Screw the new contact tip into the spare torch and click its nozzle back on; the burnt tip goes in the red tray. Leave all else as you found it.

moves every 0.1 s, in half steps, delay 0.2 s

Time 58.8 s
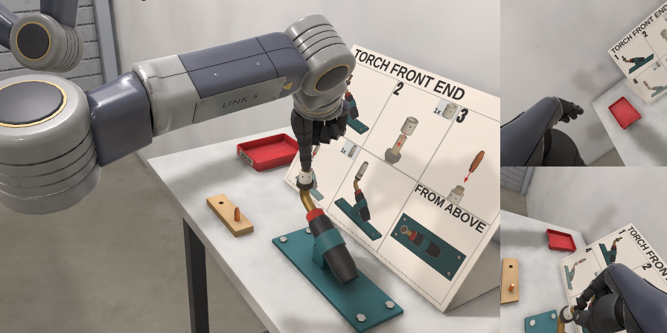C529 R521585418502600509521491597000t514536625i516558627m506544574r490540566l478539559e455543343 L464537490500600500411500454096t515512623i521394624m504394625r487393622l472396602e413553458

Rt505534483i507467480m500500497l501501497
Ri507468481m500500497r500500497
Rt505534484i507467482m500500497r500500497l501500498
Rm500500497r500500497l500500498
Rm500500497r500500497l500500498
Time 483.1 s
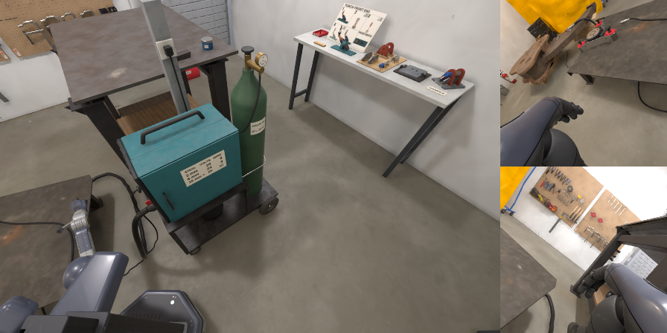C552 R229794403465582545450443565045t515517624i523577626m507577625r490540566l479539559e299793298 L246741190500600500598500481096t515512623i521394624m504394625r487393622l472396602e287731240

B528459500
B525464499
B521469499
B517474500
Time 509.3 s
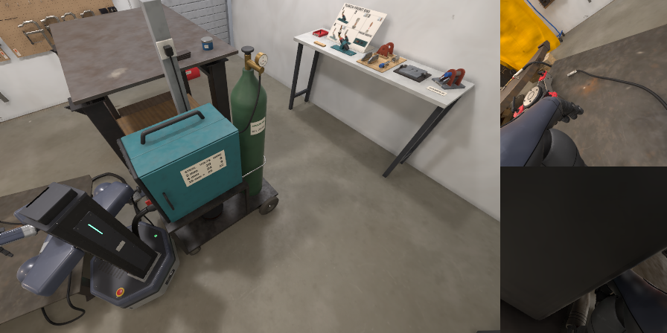C552 R287921521497600504442495581029t515517624i516578625m506545563r490542556l478542551e279831440 L173779332500600500587500452096t515512623i521394624m504394625r487393622l472396602e227769370

R517494478491502495500
R519494476491502495500
R519494474491500493500
R519492474491500493500e491504489
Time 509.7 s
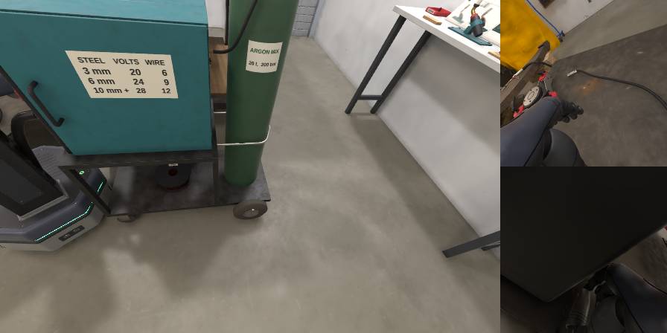C550 R339788546500600497484503599029t515517624i516578625m506545563r490542556l478542551e292702481 L153648433500600500558500418096t515512623i521394624m504394625r487393622l472396602e218637443

R503494467489500499500
R503494467489500499500
R506494468489500498500
R505492471489502498500
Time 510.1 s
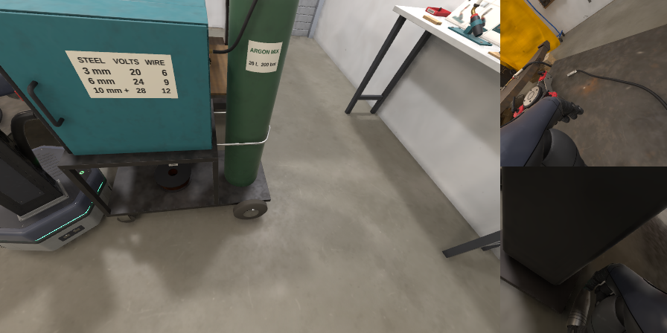C550 R340787539501599489484511598029t515517624i516578625m506545563r490542556l478542551e290703479 L153648433500600500558500418096t515512623i521394624m504394625r487393622l472396602e218637443

R506492468489502498500
R506490468489500499500
R506490468489500499500
R506492468489500498500
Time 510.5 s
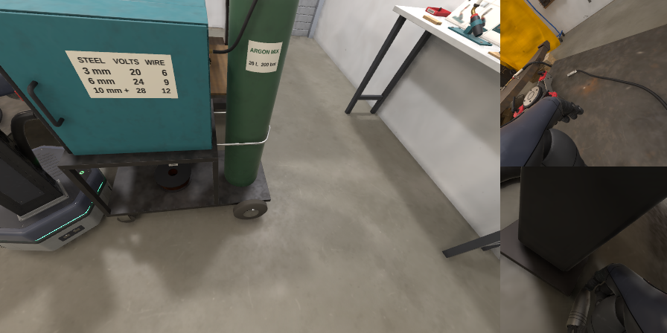C550 R341785532503598480485520597029t515517624i516578625m506545563r490542556l478542551e288705476 L153648433500600500558500418096t515512623i521394624m504394625r487393622l472396602e218637443

R506496468489500498500
R507496470491500499500
R505496473491500499500
R503496478491502499500
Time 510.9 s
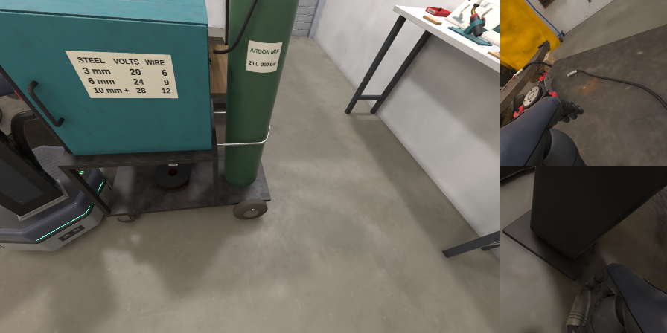C550 R343784524504596472485528595029t515517624i516578625m506545563r490542556l478542551e287706473 L153648433500600500558500418096t515512623i521394624m504394625r487393622l472396602e218637443

R501496485
R501496491498500501500
hold
hold
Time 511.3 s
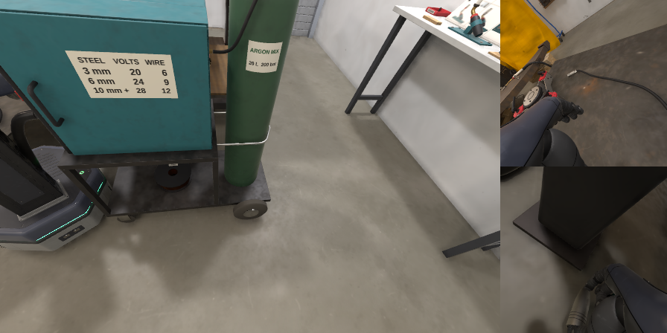C550 R344784519505594467486534593029t515517624i516578625m506545563r490542556l478542551e287706472 L153648433500600500558500418096t515512623i521394624m504394625r487393622l472396602e218637443

hold
R491496499
R479494495
R470492491497500499500
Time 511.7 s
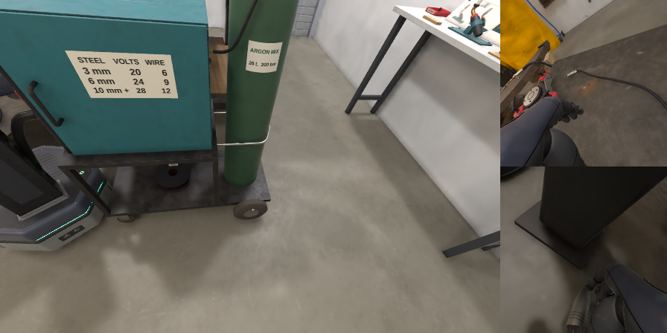C550 R344783519504594466486534593029t515517624i516578625m506545563r490542556l478542551e287706472 L153648433500600500558500418096t515512623i521394624m504394625r487393622l472396602e218637443

R465490491
R457490492
R452492491e479510457
R452492489498500501500e484510453
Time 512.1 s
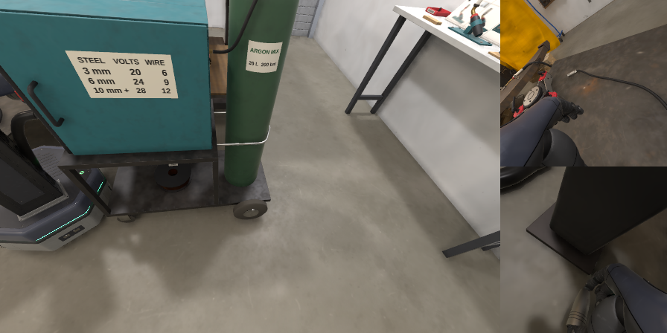C550 R338782517505594465486535593029t515517624i516578625m506545563r490542556l478542551e283708466 L153648433500600500558500418096t515512623i521394624m504394625r487393622l472396602e218637443

R450492490
R447492489498500501500
R445492487498500501500
R447494487498500501500
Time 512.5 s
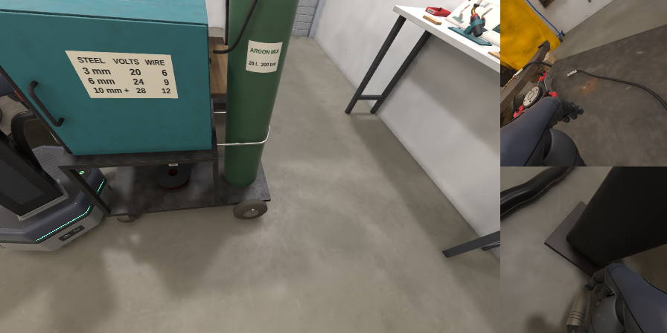C550 R327781515505593464486536592029t515517624i516578625m506545563r490542556l478542551e280711454 L153648433500600500558500418096t515512623i521394624m504394625r487393622l472396602e218637443

R447496489498500501500
R448494490
R450492490498500501500
R456496488
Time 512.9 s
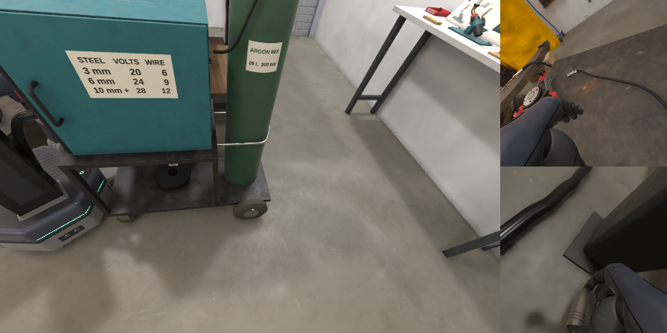C550 R314780512506593463486538592029t515517624i516578625m506545563r490542556l478542551e287712439 L153648433500600500558500418096t515512623i521394624m504394625r487393622l472396602e218637443

R461498486
R469498490498500501500
R477496495
R487498498
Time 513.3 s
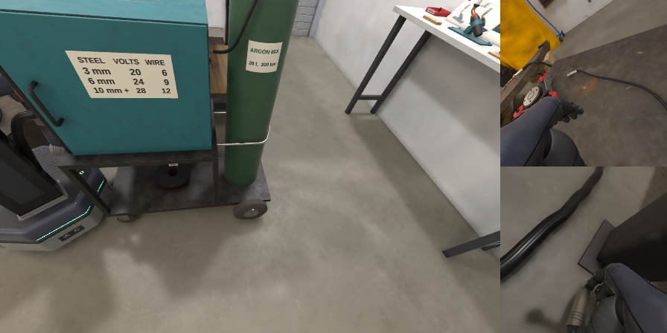C550 R304779509506592462486538591029t515517624i516578625m506545563r490542556l478542551e295711431 L153648433500600500558500418096t515512623i521394624m504394625r487393622l472396602e218637443

hold
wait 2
R500496500 L499498498
R500492500e500494500 L499494498e500494500
R500486500e500486500 L499486498e500488500
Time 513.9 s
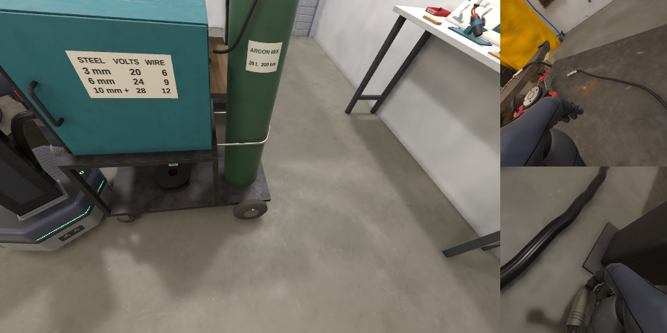C550 R302779509506592461486539591029t515517624i516578625m506545563r490542556l478542551e296711430 L153648433500600500558500418096t515512623i521394624m504394625r487393622l472396602e218637443

R500480500e500480500 L501480497e500480500
R500472500e500474500 L501474497e500476500
R500466500e500468500 L499468498e500470500
R502462499e500462500 L499462498e500464500
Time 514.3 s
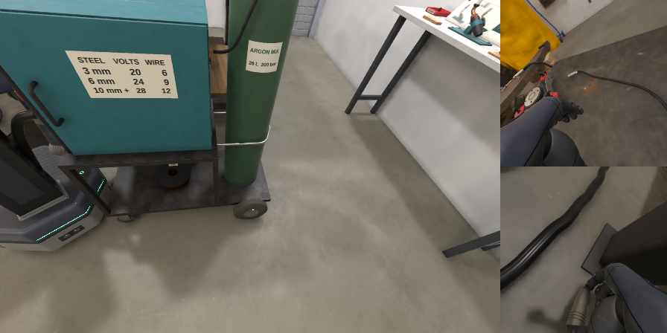C550 R302777509506592461486539591029t515517624i516578625m506545563r490542556l478542551e296708430 L153646433500600500558500418096t515512623i521394624m504394625r487393622l472396602e218635443

R502456499e500460500 L499458498e500458500
R500450500e500460500 L499452498e498454501
R500450500e500460500 L499450498e498456501
R500454500e500460500 L501454497e498458501
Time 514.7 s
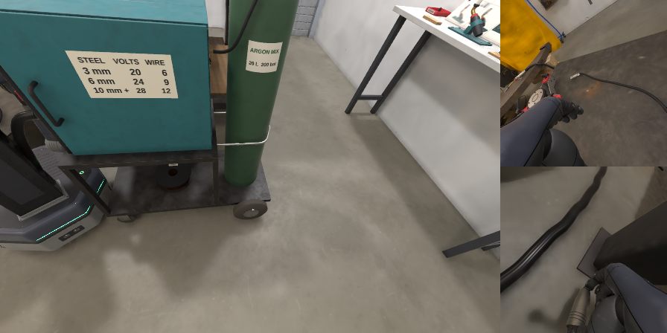C550 R302768509506592461486539591029t515517624i516578625m506545563r490542556l478542551e296700430 L153637433500600500558500418096t515512623i521394624m504394625r487393622l472396602e218627443

R500456500e500460500 L501458497e500460500
R500458500e500460500 L499458498e500460500
R500458500e500460500 L499458498e500460500
R499460498e498460501 L499462498e500462500
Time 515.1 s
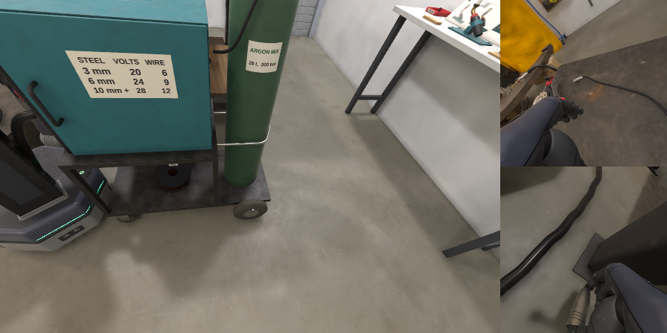C550 R302759509506592461486539591029t515517624i516578625m506545563r490542556l478542551e297692429 L153628432500600500558500418096t515512623i521394624m504394625r487393622l472396602e217617443

R499460498e498460501 L501462497e500462500
R500458500e500460500 L501458497e500460500
R500458500e500460500 L499460498e500460500
R500460500e500460500 L499462498e500462500
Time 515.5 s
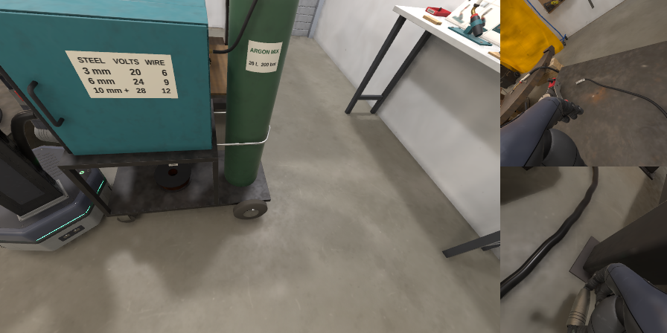C550 R302749509506592461486539591029t515517624i516578625m506545563r490542556l478542551e296683429 L153618432500600500558500418096t515512623i521394624m504394625r487393622l472396602e217608443

R500458500t502509499r500501500e500460500 L499460498e500460500
R500458500e498460501 L501458497e500460500
R502458499e498460501 L501460497e500460500
R500460500e500460500 L499460498e500462500
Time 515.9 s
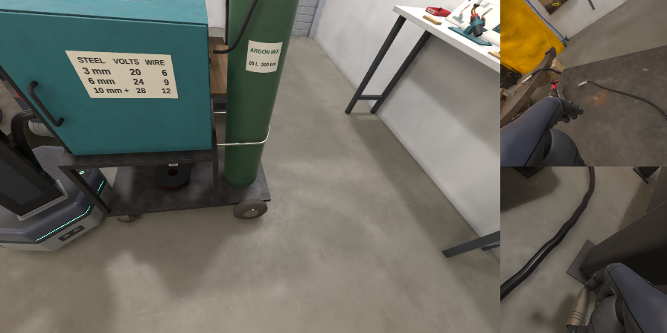C550 R302740509506592461486539591029t515517624i516578625m506545563r490542556l478542550e297674429 L153609433500600500558500418096t515512623i521394624m504394625r487393622l472396602e217599443

R499460498e500460500 L499460498e500462500
R499456498e500460500 L499458498e500460500
R500456500e500460500 L501458497e500460500
R500458500e498460501 L501458497e500460500
